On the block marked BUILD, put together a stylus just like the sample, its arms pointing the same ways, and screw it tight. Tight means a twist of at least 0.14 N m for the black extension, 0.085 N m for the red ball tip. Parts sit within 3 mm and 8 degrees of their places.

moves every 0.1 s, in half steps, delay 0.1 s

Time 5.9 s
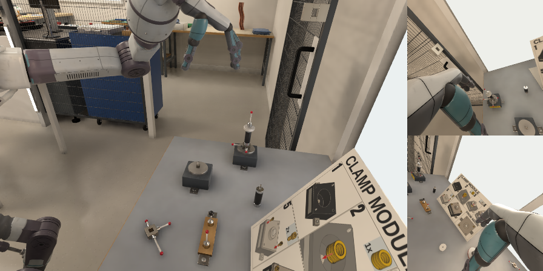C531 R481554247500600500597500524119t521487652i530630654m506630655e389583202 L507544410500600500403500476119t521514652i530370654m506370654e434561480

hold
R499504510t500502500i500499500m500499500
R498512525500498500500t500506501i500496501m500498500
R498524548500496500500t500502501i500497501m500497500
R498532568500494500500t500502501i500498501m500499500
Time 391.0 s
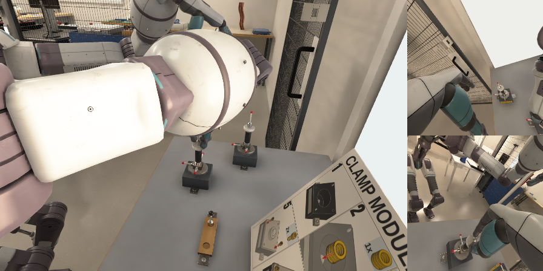C531 R501591385500600499437500578006t521541654i523580655m509554593e457528278 L505544430500600500403500476119t521514652i530370654m506370654e431560501

Rt501504499i501496499
R500504500t501509497i501491498m500500498
Rt502514495i502486496m500499496
Rt502516495i502487496
R500502503m500500496
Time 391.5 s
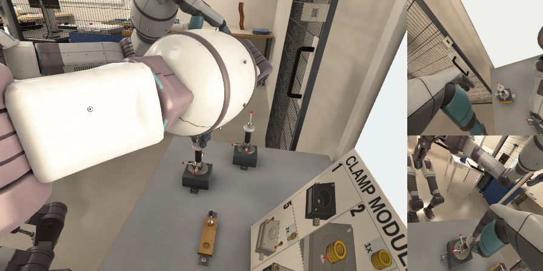C531 R501590385500600499437500578000t521544653i524576654m509554591e457528278 L505544430500600500403500476119t521514652i530370654m506370654e431560501

R501502501m500500496
Rm500500496
R500504500m500500496
hold
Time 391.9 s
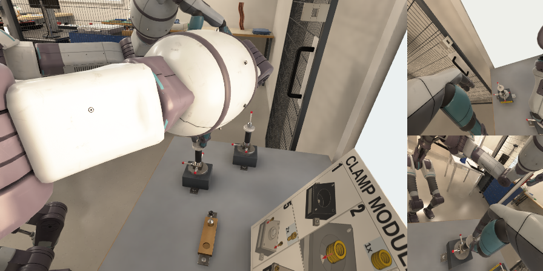C531 R501590385499600500437500578000t521545653i524576654m509554585e457528278 L505544430500600500403500476119t521514652i530370654m506370654e431560501

Rm500500496
hold
Rm500500497
Rm500501498
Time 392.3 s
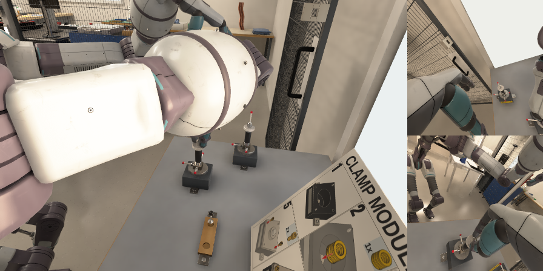C531 R501590385499600500437500578000t521545653i524576654m509554581e457528278 L505544430500600500403500476119t521514652i530370654m506370654e431560501

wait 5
R500502500
hold
hold
R500504500500506500500
R500504500500518500500
R500502500500530500500
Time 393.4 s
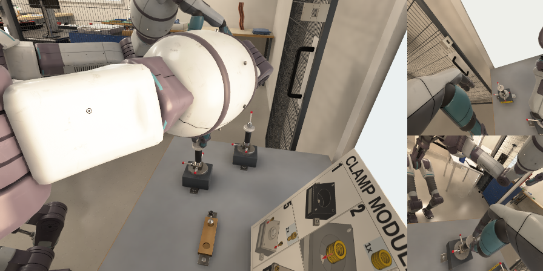C531 R501591385499600500439500579000t520545653i524576654m509555579e457528278 L505544430500600500403500476119t521514652i530370654m506370654e431560501

R501502501499534499500
R500504500500534497500
R501504499501534499500
R500500500500490500500
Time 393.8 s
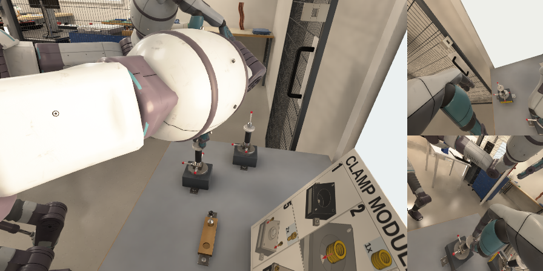C531 R501590385500600499458500591000t519545653i524576654m509555579e453526273 L505544430500600500403500476119t521514652i530370654m506370654e431560501

hold
hold
hold
hold
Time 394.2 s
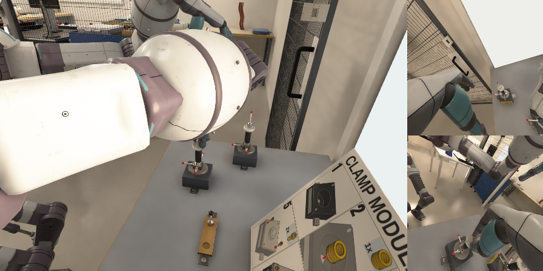C531 R501590385499600500452500588000t520545653i524576654m509555579e454527274 L505544430500600500403500476119t521514652i530370654m506370654e431560501

R499498499500500500500t501508497i501493498
Rt500501500i500499500
Rt500499500i500501500
hold
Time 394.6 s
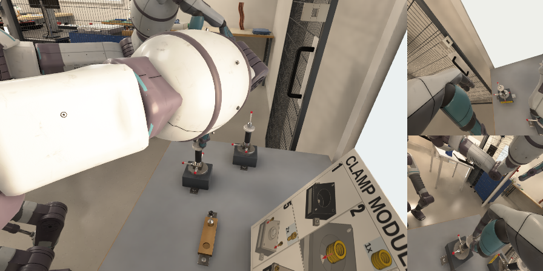C531 R501590385499600500452500588001t520545653i524577655m509555579e454527274 L505544430500600500403500476119t521514652i530370654m506370654e431560501

Rt500499500i500501500
Rt501499500i500502500
Rt501497500i500502500
Ri500501500
Rm500500502
Rt500496500i500499500m500499507
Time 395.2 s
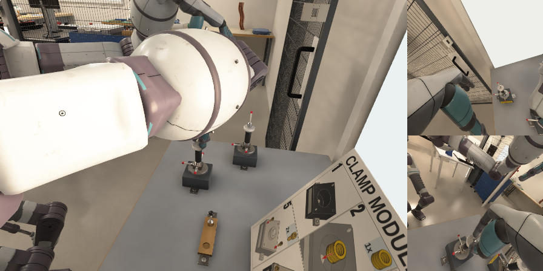C531 R501590385499600500452500588005t521542653i524579654m509555579e454527274 L505544430500600500403500476119t521514652i530370654m506370654e431560501

Rm500500507
Rm500500503
Rt501499500m500498505
Rm500498505
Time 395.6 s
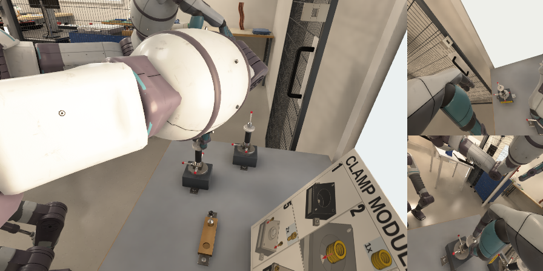C531 R501590385499600500452500588009t521538653i524578655m509555586e454527274 L505544430500600500403500476119t521514652i530370654m506370654e431560501

hold
Rm500501502
Rm500501502
hold
Rm499501502
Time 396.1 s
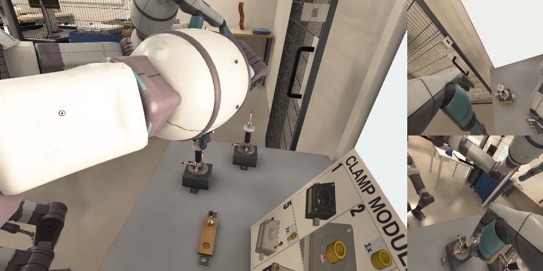C531 R501590385499600500452500588008t521537653i524578655m509553591e454527274 L505544430500600500403500476119t521514652i530370654m506370654e431560501

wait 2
R500500500500498500500
hold
R500500503500498500500
R500500503500498500500
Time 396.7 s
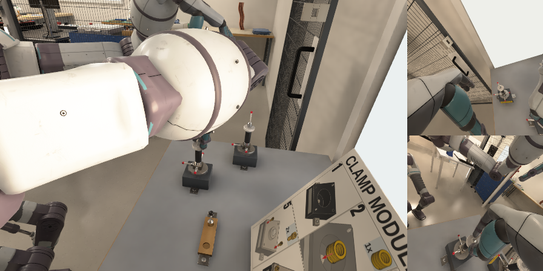C531 R501590385499600500451500587008t521537653i524578655m508554593e454527274 L505544430500600500403500476119t521514652i530370654m506370654e431560501

hold
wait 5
Rt500504500i500499501
Rt500506500i500497501
Rt500506500i500495500
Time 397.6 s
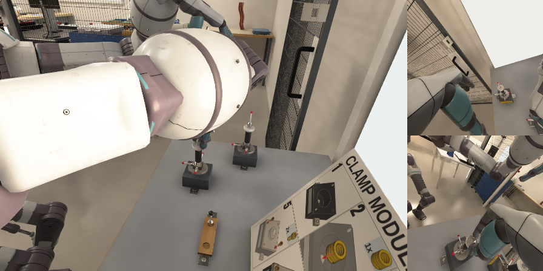C531 R501590385499600500450500587008t521538653i524578655m508554593e454527275 L505544430500600500403500476119t521514652i530370654m506370654e431560501

Rt500505500i501493500
Rt500501500i501493500
R500502500t500503499i500496499
Rt501509497i501492496m500500497
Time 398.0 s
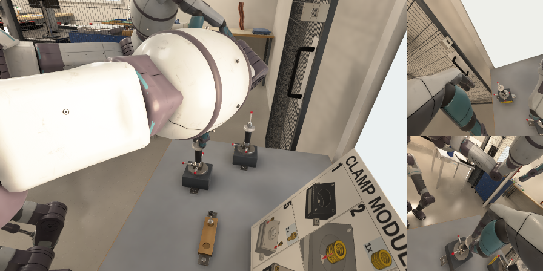C531 R501590385499600500450500587001t521542654i524573656m508554593e454527274 L505544430500600500403500476119t521514652i530370654m506370654e431560501

R501504499t501514495i502487494m501499496
Rt501515495i502485495
Rm500500496
R500504500m500500496
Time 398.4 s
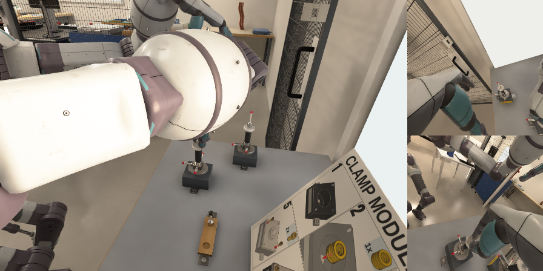C531 R501590385499600500450500587000t521544653i524575655m509554590e454527274 L505544430500600500403500476119t521514652i530370654m506370654e431560501

Rm500500496
Rm500500496
R501504499500500500500
Rm500500496
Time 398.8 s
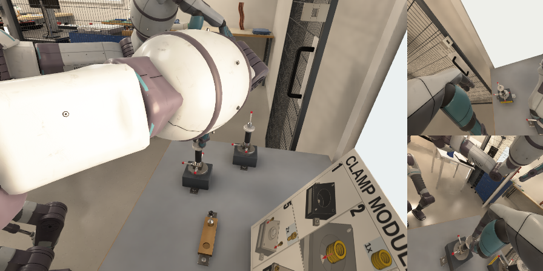C531 R501590385499600500450499587000t521544653i524574655m509554584e454527274 L505544430500600500403500476119t521514652i530370654m506370654e431560501

hold
Rm500500497
hold
R500504500500500500500m500501498
hold
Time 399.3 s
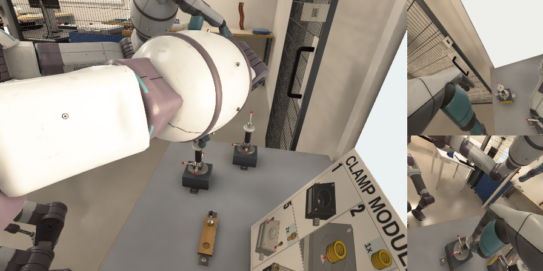C531 R501590385499600501450499587000t521544653i524574655m509554580e454527274 L505544430500600500403500476119t521514652i530370654m506370654e431560501

hold
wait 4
R500504500500500500500
hold
hold
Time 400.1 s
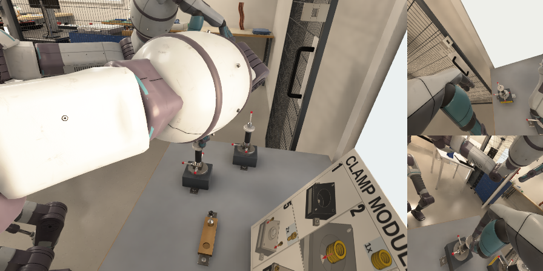C531 R501590385499600502450498587000t521544653i524574655m509555579e454528274 L505544430500600500403500476119t521514652i530370654m506370654e431560501

R500504500499500501500
hold
hold
R500504500
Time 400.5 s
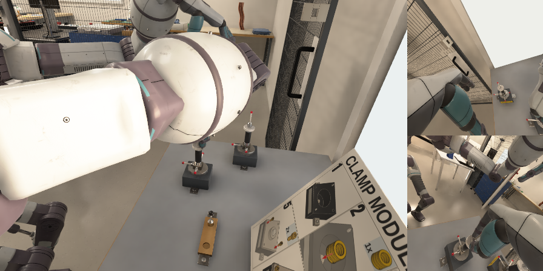C531 R501590385498600502450497587000t521544653i524574655m509555579e454528274 L505544430500600500403500476119t521514652i530370654m506370654e431560501

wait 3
R500504500500504500500
R500504500500512500500
R500504500499520499500
R500504500499524499500
R500504500500524500500
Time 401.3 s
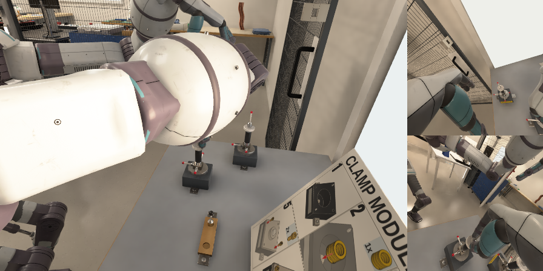C531 R501590385498600502456497590000t520544653i524574655m509555579e453527272 L505544430500600500403500476119t521514652i530370654m506370654e431560501

R503504500500524500500
R503504500500524500500
R500504500499524499500
R500504500500524497500
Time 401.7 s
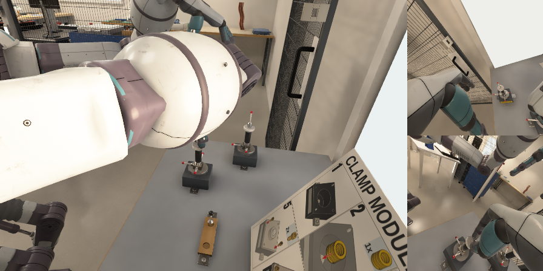C531 R501590385498600502471497596000t520544653i524574655m509555579e450526269 L505544430500600500403500476119t521514652i530370654m506370654e431560501

R500504500500524497500
R501502499500526500500
R500504500500524500500
R500504500500524500500
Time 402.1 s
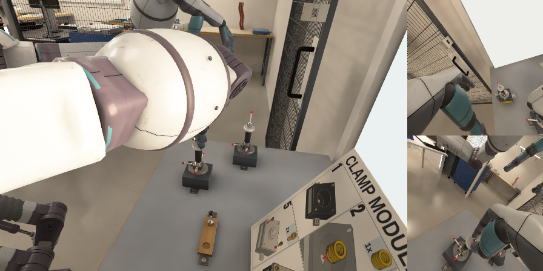C531 R501590385499600502487497599000t518544653i524573655m509555579e447524266 L505544430500600500403500476119t521514652i530370654m506370654e431560501

R500504500499524499500
R500502500499526499500
R500500500500492500500
hold
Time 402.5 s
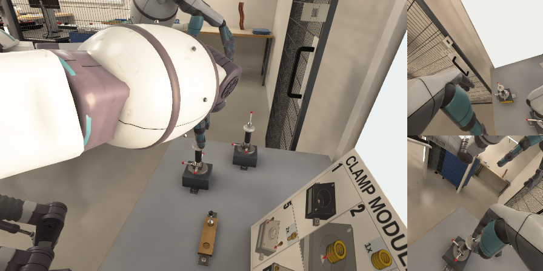C531 R501590385499600502501498600000t516544653i524573655m509555579e445521264 L505544430500600500403500476119t521514652i530370654m506370654e431560501

hold
hold
hold
Rt504512496i502487495m500501500
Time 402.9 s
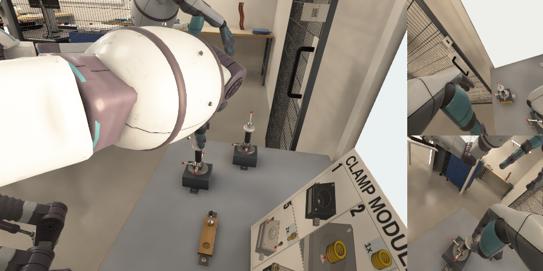C531 R501590385499600503495497600000t518544653i524573655m509555579e446522264 L505544430500600500403500476119t521514652i530370654m506370654e431560501

Rt504506498i501494497m500499503
Rt503497500i500502499m500499509
Rt503494501i499505500m500497510
Rt503493501i499505501m500500510
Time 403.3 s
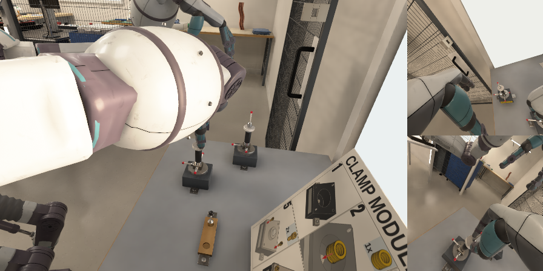C531 R501591385499600503496497600001t519543653i524574654m509554585e446522264 L505544430500600500403500476119t521514652i530370654m506370654e431560501

Rt502494501
Ri500501500m500501502
Rt500499500m500501501
Rt500501500
hold
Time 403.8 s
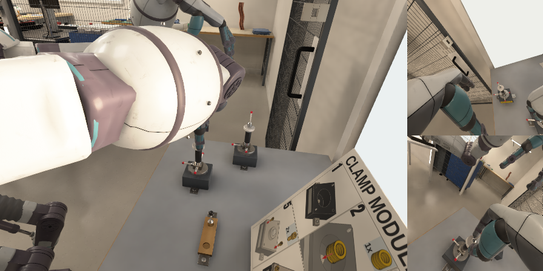C531 R501590385499600502496498600009t522537653i523578655m509554592e446522264 L505544430500600500403500476119t521514652i530370654m506370654e431560501

hold
hold
hold
Rt499501499
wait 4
Rt501498501i500502500
R500498500497492500500
R499494501496484499500t500498500
R500492503496476499500t500497500i500503500
R500492503499468499500t500499500i500501500
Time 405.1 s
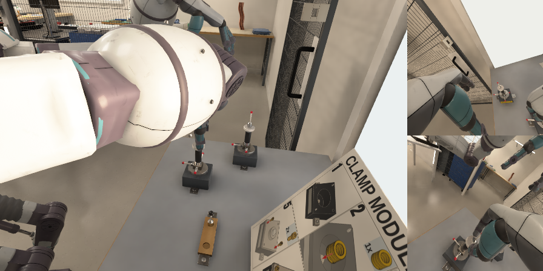C531 R501590385499600501492499600011t522536653i523580655m509554593e447522266 L505544430500600500403500476119t521514652i530370654m506370654e431560501

R501494501500464500500t500497500i499503500
R500496500500464500500t500499500i499501500
R500498500499464501500
R500498503499464501500t500502500i500498500
